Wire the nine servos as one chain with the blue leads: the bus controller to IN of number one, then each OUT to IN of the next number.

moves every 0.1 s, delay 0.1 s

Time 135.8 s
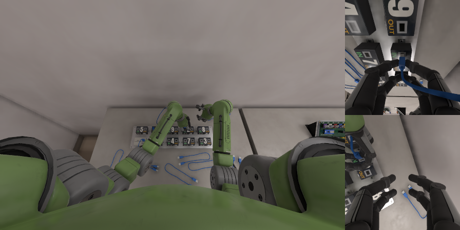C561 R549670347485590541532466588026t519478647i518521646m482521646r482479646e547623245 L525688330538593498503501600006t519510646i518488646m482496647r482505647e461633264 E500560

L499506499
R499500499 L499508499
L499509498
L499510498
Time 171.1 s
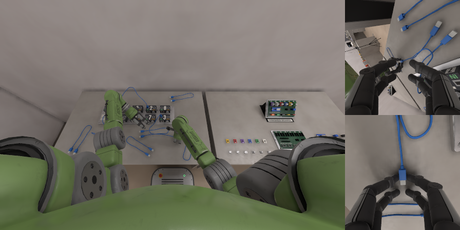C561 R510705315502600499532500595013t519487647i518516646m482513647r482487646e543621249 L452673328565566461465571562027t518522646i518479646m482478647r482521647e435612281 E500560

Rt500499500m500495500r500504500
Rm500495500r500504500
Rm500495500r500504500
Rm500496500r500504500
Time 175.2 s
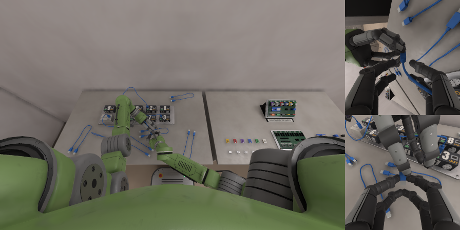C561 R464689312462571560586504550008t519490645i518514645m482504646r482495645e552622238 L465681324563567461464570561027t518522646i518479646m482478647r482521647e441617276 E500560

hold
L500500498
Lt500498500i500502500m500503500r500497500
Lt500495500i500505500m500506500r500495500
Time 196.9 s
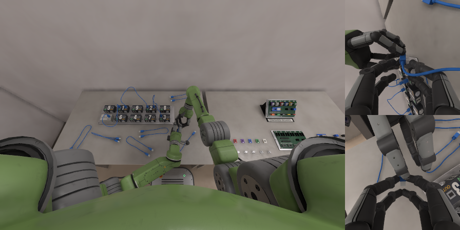C561 R515687333475587457414501552008t518489645i518513645m482504646r482494645e540609287 L505682326509546588475587457027t518521647i518479647m482478647r482521647e434635233 E500560

L504501501
Le502506501
hold
Lt500497500i500503500m500503500r500497500
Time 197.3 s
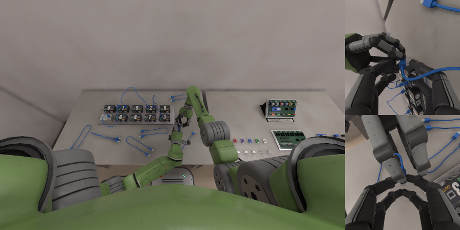C561 R515687333475587457414501552008t518489645i518513645m482504646r482494645e540609287 L507683327509546588474587457027t518521647i518479647m482478647r482521647e436636235 E500560

Lt500495500i500505500m500505500r500495500
Lt500495500i500505500m500505500r500495500
Lt500495500i500505500m500506500r500495500
Lt500495500i500505500m500506500r500495500
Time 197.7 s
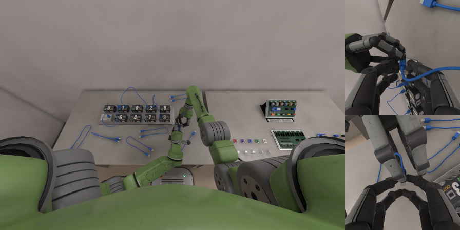C561 R514687333475587457414501552008t518489645i518513645m482504646r482494645e540609287 L507683327509547588474586457018t518517647i518483647m482483647r482517647e436636235 E500560

Lt500495500i500505500m500506500r500495500
Lt500495500i500505500m500506500r500494500
Lt500500499i500501500m500506500r500494500
Lm500506500r500494500
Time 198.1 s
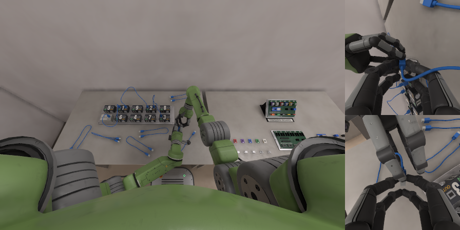C561 R515687333475587457414501552008t518489645i518513645m482504646r482494645e540609287 L507683327509547588474586457010t518513647i518486647m482490647r482511647e436636235 E500560

Lt500500499m500506499r500494499
Lt500500501m500506499r500494499
Lt500501500m500506499r500494499
Lm500506499
Lt500493497i500510496m500510495r500490495
Lt500481492i500526487m500526484r500474484
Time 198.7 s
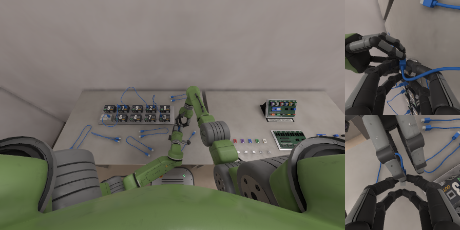C561 R515687333475587457414501552008t518489645i518513645m482504646r482494645e540609287 L507683327509547588475587457012t518515646i518487647m482494648r482507648e436636235 E500560

Lt500471484i500539474m500539470r500461470
Lt500470482i500542470m500542466r500458466
hold
hold
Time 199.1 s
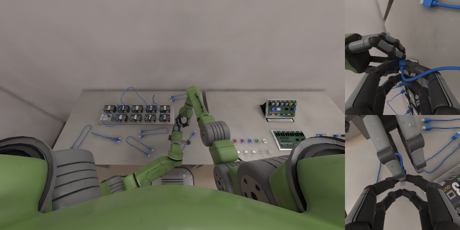C561 R514687333475587457414501551008t518489645i518513645m482504646r482494645e540609287 L507683327509547588474586457007t518511646i518489646m482496646r482505646e436636235 E500560

Ri499459472
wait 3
Rt500515493i499477489m500477487r500522488
Rt500501500i500499500m500499500r500501500
Rt500499500i500501500m500501500r500499500
Rt500499500i500501500m500501500r500499500 L500498499
Rt500499499i500501499m500501499r500499499
Rt500498499i500502499m500502499r500498499
Rt500494500i500506500m500509500r500491500
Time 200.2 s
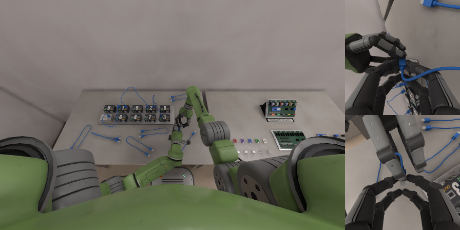C561 R515687333475587457414501552013t518486646i518516646m482506646r482491646e540609287 L507683327509547588474586457006t518511645i518489646m482496646r482505646e436636235 E500560

Rt500493501i500506501m500511500
Rt500496501i500503501r500492501
Rt500500501i500499501
R502494502t500499500i500501500m500506500r500495500
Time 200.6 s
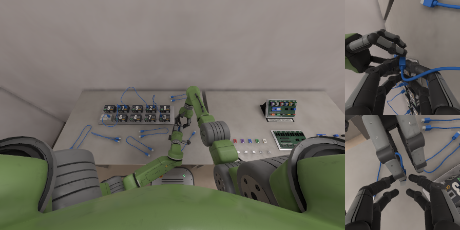C561 R515687333475587457414501552025t518480646i518521646m482516646r482483646e540609287 L507683327509547588475586457006t518511645i518489646m482496646r482505646e436636235 E500560

R505484507i500501500r500496500e502498505 Le500499500
R512474511503500499500e505497500 L499499501498499501500
R523469513509501497500e508493490 L496498504494498501500e505501501
R535474510513502496500e512494480 L493496508490496502500e508503501
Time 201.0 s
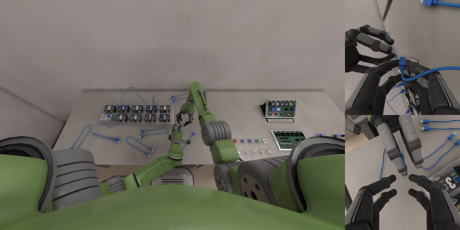C561 R519679337476589460414500552026t518479646i518521646m482521646r482479646e542609287 L506684328507549587474585454006t518511645i518489646m482496646r482505646e437636234 E500560

R545486503513502496500 L491496511487495502500
R550495499513501496500 L491494513485495502500
R552499498513501495500 L491495514485494503500
R548500498512502495500 L489495516483493504500
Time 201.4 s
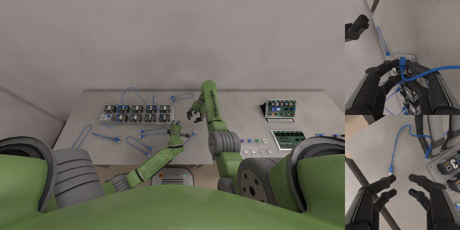C561 R538674339481596480416494554026t518479646i518521646m482521646r482479646e547609276 L502682333500565576476574437006t518511645i518489646m482496646r482505646e441636236 E500560

R540501498510502496500 L486494520479491504500
R527500499507501497500 L484493523477490505500
R512500499 L484492524476489506500
L484493524476489507500
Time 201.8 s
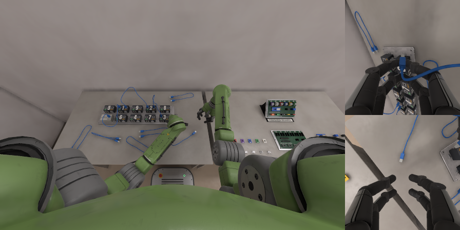C561 R553674339485599493417491555026t518479646i518521646m482521646r482479646e551613268 L495681342486584552481549415006t518511645i518489646m482496646r482505646e453634247 E500560

L483494525477488508500
L483496525477488509500
L484499524477488510500
L487504518483491508500
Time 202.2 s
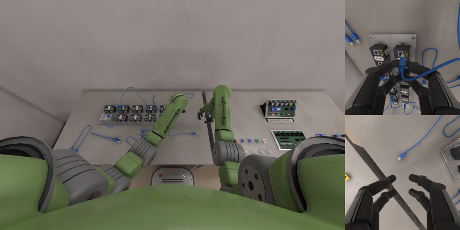C561 R553674339485599493417491554026t518479646i518521646m482521646r482479646e551613267 L488680351469594516493515401006t518511645i518489646m482496646r482505646e466625271 E500560

L493510509492495504500
L497512501
L498507498500500500500
hold
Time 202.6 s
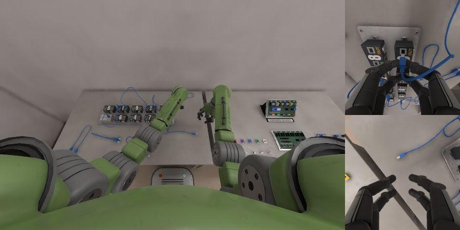C561 R553674338485599493417491554026t518479646i518521646m482521646r482479646e550613266 L485684354463593503499502400006t518511645i518489646m482496646r482505646e472618284 E500560

L499501499
hold
hold
hold
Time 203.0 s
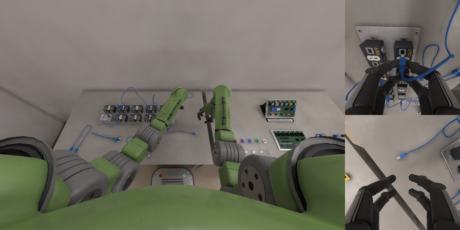C561 R553674339485599493417491554026t518479646i518521646m482521646r482479646e551613267 L485685355463593503499503400006t518511645i518489646m482496646r482505646e472618285 E500560

hold
hold
hold
hold
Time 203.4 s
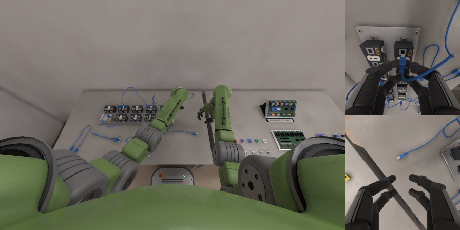C561 R553674339485599493417491554026t518479646i518521646m482521646r482479646e551613267 L485685355463593503499503400006t518511645i518489646m482496646r482505646e472618285 E500560

R498499499
hold
hold
hold
hold
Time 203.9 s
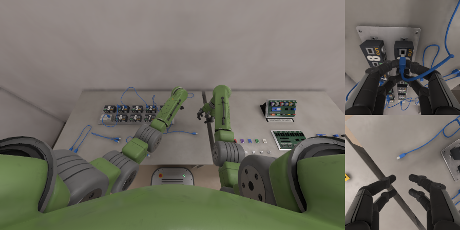C561 R553674339485599493417491554026t518479646i518521646m482521646r482479646e550613266 L485685355463593503499503400006t518511645i518489646m482496646r482505646e472618285 E500560

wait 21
L501504499
L502508500500500501500
L501508500
L500504499
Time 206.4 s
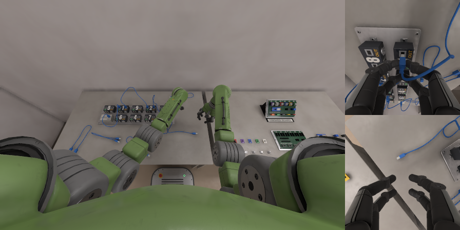C561 R553674339485599493417491554026t518479646i518521646m482521646r482479646e551613267 L485686355463593503499503400006t518511645i518489646m482496646r482505646e472618286 E500560

L498503498
L497503499
L498505499
L500506499
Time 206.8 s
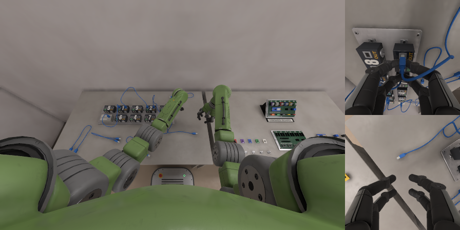C561 R553674339485599493417491554026t518479646i518521646m482521646r482479646e550613266 L485689355462592503499503400006t518511645i518489646m482496646r482505646e472618286 E500560

L499508499
L498510498
L498510498
L497512498
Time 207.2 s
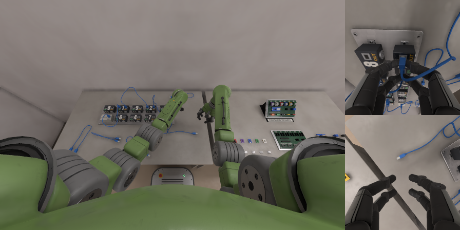C561 R553674339485599493417491554026t518479646i518521646m482521646r482479646e550613267 L485690356462593503499503400006t518510645i518488646m482496646r482505646e473618287 E500560

L496513498
L497511498
L497510498
hold
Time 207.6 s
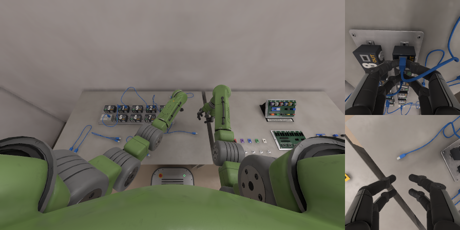C561 R553674340485599493417491554026t518479646i518521646m482521646r482479646e551613268 L485692356463593504498503400006t518511645i518489645m482496646r482505646e473619288 E500560

L498506498
L498503498
L499501498
L499499498
L499499498
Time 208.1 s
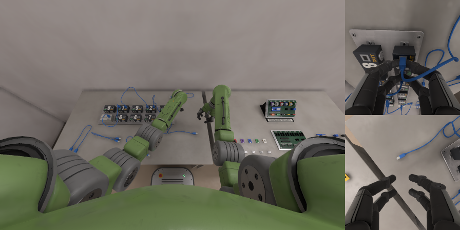C561 R553674339485599493417491554026t518479646i518521646m482521646r482479646e551613267 L485692356463593503499503400006t518511645i518489646m482496646r482505646e472619287 E500560

hold
hold
Lt500474485i500538475m500537471r500463472
Lt500488494i500521489m500518487r500481488
Lt500504500i500499498m500493498r500506498
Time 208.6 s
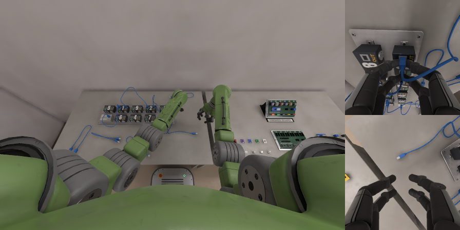C561 R553674339485599493417491554026t518479646i518521646m482521646r482479646e550613266 L485691355462593503499503400006t518511645i518489646m482496646r482505646e472619286 E500560

Lt500510502i500491501m500484501r500516501
Lt500511502i500489501
Li500490502m500489502r500512502
Lt500503500i500496500
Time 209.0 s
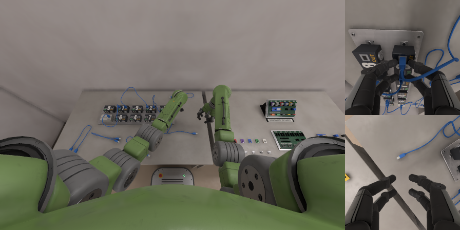C561 R553674339485599493417491554026t518479646i518521646m482521646r482479646e550613266 L485691355462592503499503400025t518521647i518480646m482482647r482518647e473619286 E500560

Lt500499500m500498500
L499493497t500503500i500497500m500494500r500505500
L498482494t500509500i500491500m500489500r500511500
L499471492t500515500i500485500m500484500r500515500
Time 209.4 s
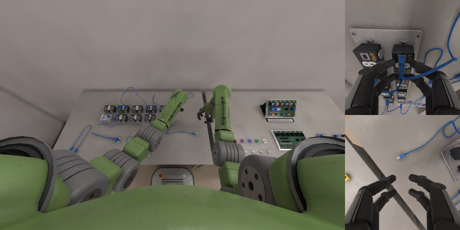C561 R553674339485599493417491554026t518479646i518521646m482521646r482479646e550613266 L485689354462592503499503400031t518523647i518477647m482477647r482523647e472619286 E500560

L502462493t500517500i500482500m500482500r500518500
L505456495t500518500i500482500m500482500r500518500
L507455497i500487500
L507460499e506485506
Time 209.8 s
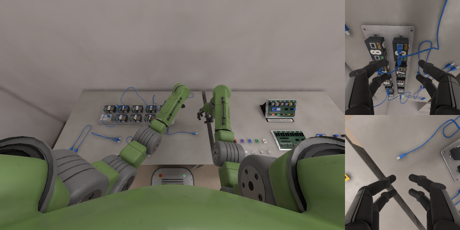C561 R553674339485599493417491554026t518479646i518521646m482521646r482479646e551613267 L487673352463593504498503400072t518544647i518457647m482457647r482543647e472616283 E500560

L505469500e505489506
L503480500e504492505
L501491499e502495503
Le501498502
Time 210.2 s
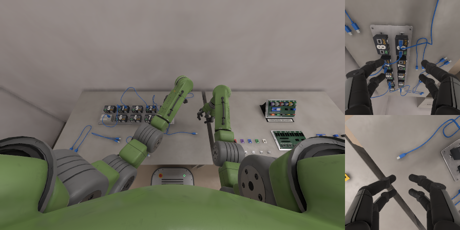C561 R553674339485599493417491554026t518479646i518521646m482521646r482479646e550613266 L489662352462593503499503400080t518548647i518452647m482453647r482547647e473612284 E500560

hold
hold
R498502497500504499500 L486501494499497497500
R497505494500510498500 L472504489498493493500
R495507491499515497500 L459506485497490490500
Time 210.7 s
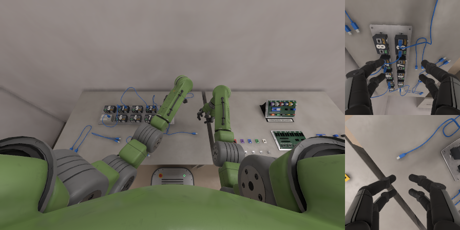C561 R553675338486599493418492556026t518479646i518521646m482521646r482479646e550613266 L487662351463593502500502400080t518548647i518452647m482453647r482547647e471612283 E500560

R494508490499517496500 L450507482497488488500
R494510489499518496500 L447508481496486488500
R495510489499519497500 L448508482494486488500
R496510489500519497500 L449508482494486489500
